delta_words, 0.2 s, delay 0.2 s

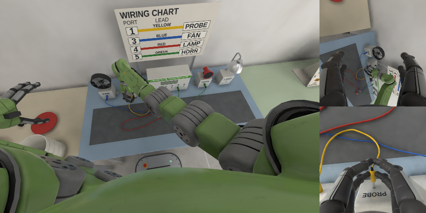R -194 721 424, 1 99 -15, -100 0 -7, 0, tips 18 -5 147, 18 6 148, -18 11 147, -18 -13 147. L -486 427 231, 1 71 71, 4 -71 70, 126, tips 18 74 147, 18 -74 147, -18 -74 147, -18 74 147. Base. Head -9 63. Camera 775, 0 89 45, 100 0 0

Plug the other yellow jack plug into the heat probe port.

R left 1 down 2 away 6 tipaway 6t500509496i500486494m500488495r500512495 L right 0 tipaway 0 B500500500
